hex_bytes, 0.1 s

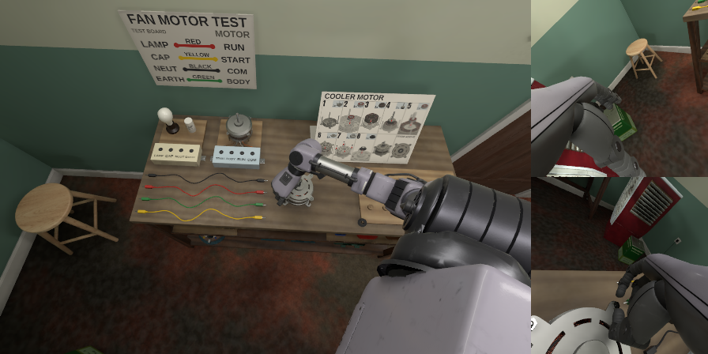R 76 874 326, 0 100 1, -71 1 -71, 7, tips 15 30 108, 22 62 110, 5 43 74, -11 40 66, -27 38 59. L -313 756 -351, 0 100 0, 91 0 -42, 96, tips 15 12 123, 26 -105 124, 5 -106 125, -16 -106 122, -40 -102 103. Base. Head -57 65. Camera 953, 0 91 42, 100 0 0

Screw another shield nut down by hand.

8078088018027FF55BEBD800800800800800800800800800800800800800800800800800800800800800000800800800800800800800800800800800800800800800800800800800800
